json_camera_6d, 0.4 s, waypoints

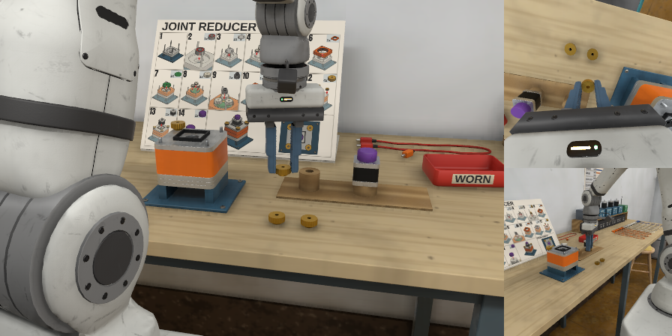R 48 -6 745, 1 94 35, -100 3 -6, 23. Base. Camera 334, -1 -94 -35
{"arm": {"position": [0.048, -0.006, 0.745], "rotation": [0.065, 0.346, -0.936, -0.998, 0.028, -0.059], "gripper": 0.023}, "base": [0.000, 0.000, 0.000]}

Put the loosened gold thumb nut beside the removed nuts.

{"arm": {"position": [0.048, 0.032, 0.759], "rotation": [-0.178, 0.342, -0.923, -0.984, -0.051, 0.171], "gripper": 0.018}, "base": [0.000, 0.000, 0.000]}
